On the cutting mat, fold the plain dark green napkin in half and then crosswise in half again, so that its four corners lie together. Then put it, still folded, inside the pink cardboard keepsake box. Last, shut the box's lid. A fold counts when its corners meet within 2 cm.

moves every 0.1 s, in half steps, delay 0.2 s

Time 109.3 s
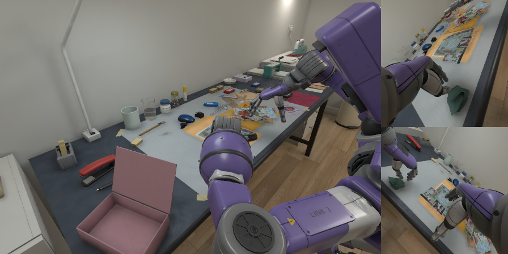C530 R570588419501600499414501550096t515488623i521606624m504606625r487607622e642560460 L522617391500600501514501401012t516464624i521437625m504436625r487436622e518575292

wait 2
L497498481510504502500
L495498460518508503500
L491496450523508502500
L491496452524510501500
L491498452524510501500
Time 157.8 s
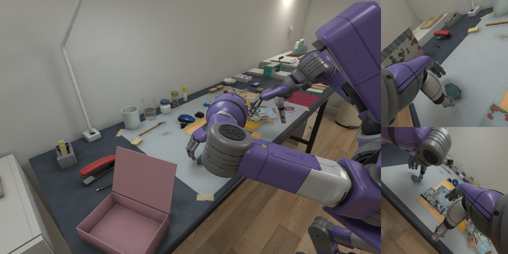C530 R571589419499600500414499551096t515488623i521606624m504606625r487607622e643559460 L508616404498600506593500538071t515497624i521411625m504410625r488410622e517564337

hold
hold
L500514500
L500528500
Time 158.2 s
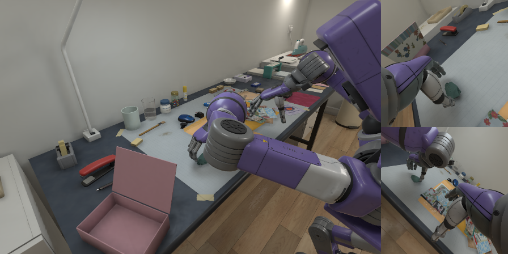C530 R571589419499600500414499551096t515488623i521606624m504606625r487607622e643559460 L508617404497600505588500547071t515497624i521411625m504410625r488410622e518563340

L499534498
L500528500
L500522500e500502503
L500518500e500504503
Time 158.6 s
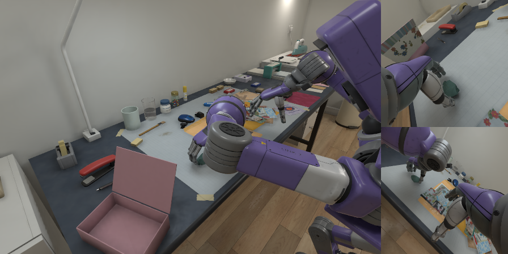C530 R570589419499600500414499551096t515488623i521606624m504606625r487607622e643559460 L508621404497600505589500547071t515497624i521411625m504410625r488410622e518565341

L498510501e500504503
L500502500
hold
hold
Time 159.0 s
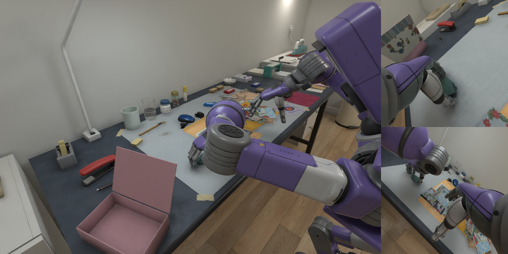C530 R571589419499600500414499551096t515488623i521606624m504606625r487607622e643559460 L508625404497600505589500547071t515497624i521411625m504410625r488410622e518566341

Lt501492500i500507500m500507500r500507500
Lt502485500i500514500m500513500r499515500
L500500500499500498500m500513500
Lt501492500m500510500r500513500
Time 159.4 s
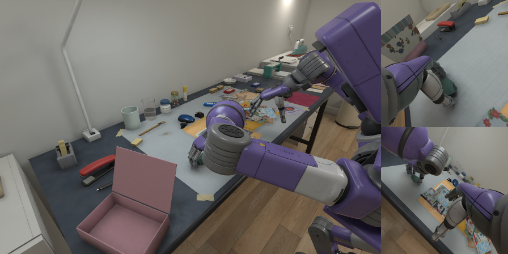C530 R571589419499600500414499551096t515488623i521606624m504606625r487607622e643559460 L508625404497600505589500546064t516493625i521414625m504413625r488413622e518566341

Lr501509500
hold
hold
hold
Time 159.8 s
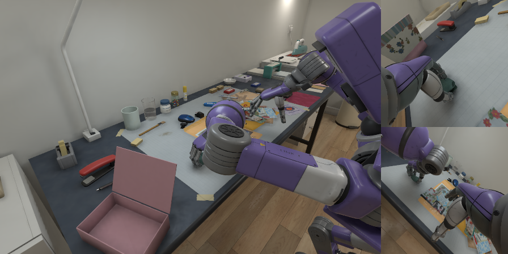C530 R571589419499600500414499551096t515488623i521606624m504606625r487607622e643559460 L508625404498600504589500547043t517482625i521425625m504426625r488430622e518566341

hold
L500496500
L500492500
L500486500
L500484500
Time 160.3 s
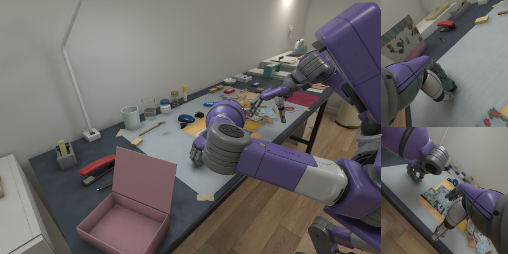C530 R571589419499600500414499551096t515488623i521606624m504606625r487607622e643559460 L508625404498600504589500546042t517482625i521425625m504426625r488431622e518566341

L500482500
L500480500
L500480500
L500482500
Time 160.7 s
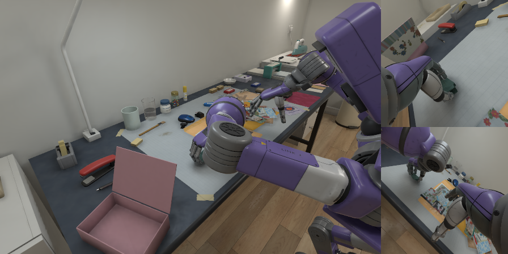C530 R571589419499600500414499551096t515488623i521606624m504606625r487607622e643559460 L508621404498600504589500546042t517482625i521425625m504426625r488431622e518565341

L500488500
hold
hold
hold
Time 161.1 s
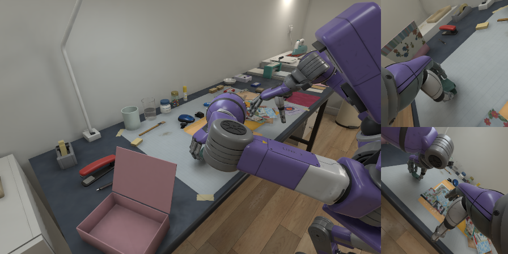C530 R571589419499600500414499551096t515488623i521606624m504606625r487607622e643559460 L508618404498600504589500546042t517482625i521425625m504426625r488431622e518563340

L497486497500504500500
L495470494500510500500
L491454489501514502500
L490444488501516502500e501472470
L486428483500522500500e503462461
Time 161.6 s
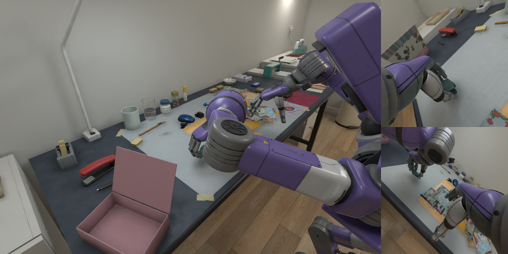C530 R571589419499600500414499551096t515488623i521606624m504606625r487607622e643559460 L507614403498600505591500542042t517482625i521425625m504426625r488431622e518562339

L481416477500526500500
L473414468500528500500
L467420458500528500500
L460430450500528500500
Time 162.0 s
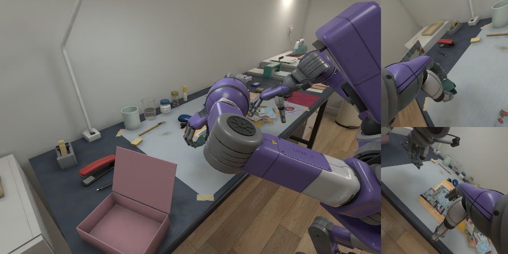C530 R571589419499600500414499551096t515488623i521606624m504606625r487607622e643559460 L504598399498600505596500527042t517482625i521425625m504426625r488431622e519555330

L455434444500528500500
L452438441500526500500e498514433
L451442439500524500500e496526443
L450448438498524501500e499524446
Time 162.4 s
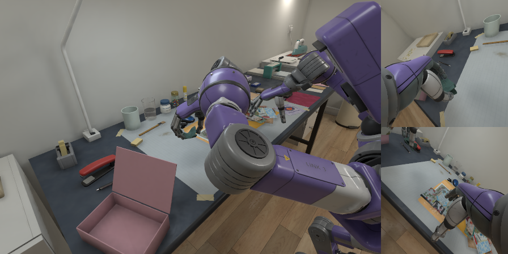C530 R571589419499600500414499551096t515488623i521606624m504606625r487607622e643559460 L495583388500600506600500506042t517482625i521425625m504426625r488431622e518553316

L449450433498526501500e500524450
L449456431500528500500e503524451
L445468429500528500500e502530453
L442476426500526500500
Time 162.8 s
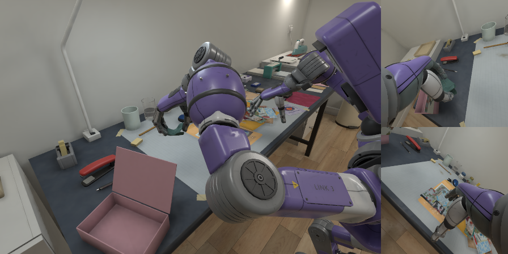C530 R571589419499600500414499551096t515488623i521606624m504606625r487607622e643559460 L485572375500600505599500488042t517482625i521425625m504426625r488431622e518558304

L444486425498526501500e506526458
L442494423500526500500e506526464
L441500421500526500500e509522464
L442504423498526501500e510514468
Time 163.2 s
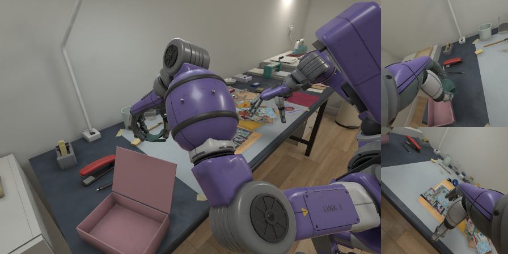C530 R571589419499600500414499551096t515488623i521606624m504606625r487607622e643559460 L473567359502600505595500468042t517482625i521425625m504426625r488431622e519564295

L444508425500526503500e509510471
L446526428501524502500
L454546437500520500500
L465570453498514501500
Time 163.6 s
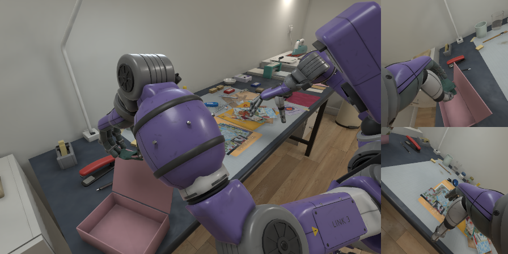C530 R571589419499600500414499551096t515488623i521606624m504606625r487607622e643559460 L461569343502600505587500451042t517482625i521425625m504426625r488431622e521567288

L481584472498508501500
L490594482500504500500
L494594490500502500500
L495594494
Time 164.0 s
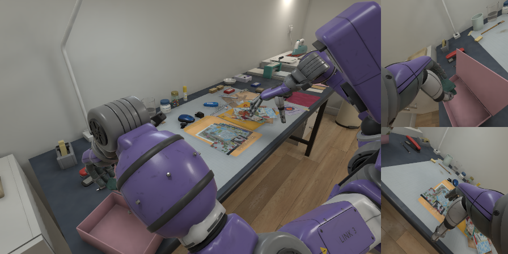C530 R571589419499600500414499551096t515488623i521606624m504606625r487607622e643559460 L454584334503600504582500443042t517482625i521425625m504426625r488431622e523573281

L497590497
L500580500
L500562500
L500550500
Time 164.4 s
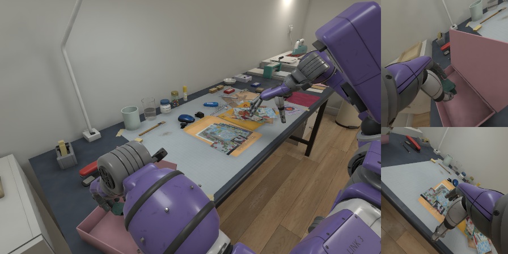C530 R571589419499600500414499551096t515488623i521606624m504606625r487607622e643559460 L453603333503600504582500443042t517482625i521425625m504426625r488431622e527578274

L500536500
L500522500
L500508500
hold
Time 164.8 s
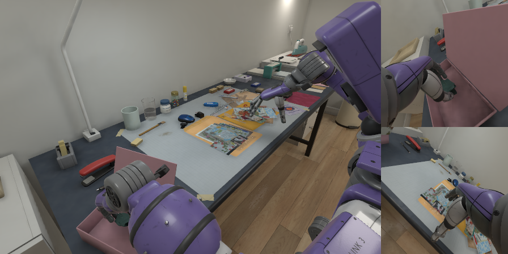C530 R571589419499600500414499551096t515488623i521606624m504606625r487607622e643559460 L453613333503600504582500443042t517482625i521425625m504426625r488431622e529580272

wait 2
L500512500500502500500
L501526502
L502532499
L500526500
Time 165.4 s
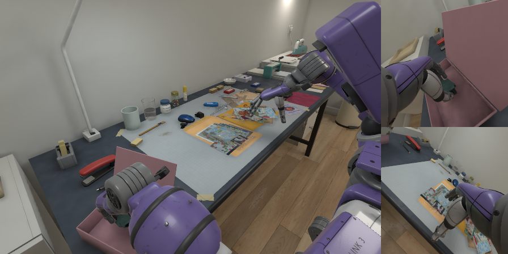C530 R571589419499600500414499551096t515488623i521606624m504606625r487607622e643559460 L453614333503600504582500442042t517482625i521425625m504426625r488431622e529580272

L499522498
L496520495
L495518491
L494516492
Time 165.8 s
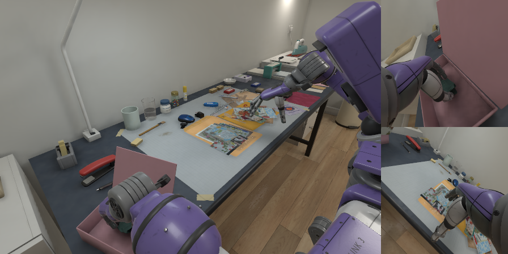C530 R571589419499600500414499551096t515488623i521606624m504606625r487607622e643559460 L453620333503600504581500442042t517482625i521425625m504426625r488431622e530581271

L495512494
L496510495
hold
hold
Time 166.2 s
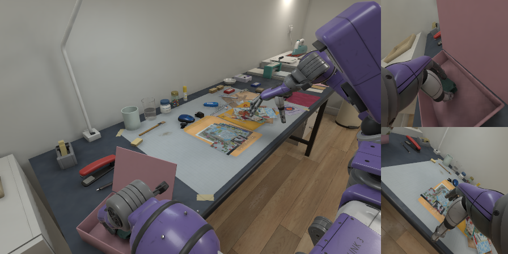C530 R571589419499600500414499551096t515488623i521606624m504606625r487607622e643559460 L452623331503600504582500442042t517482625i521425625m504426625r488431622e530581271

hold
L500500500t498506500i500494500m500493500r500487500
L500502500t498511500i500488500m500487500r500486501
Lt498514500i500486500m500485500r500481500
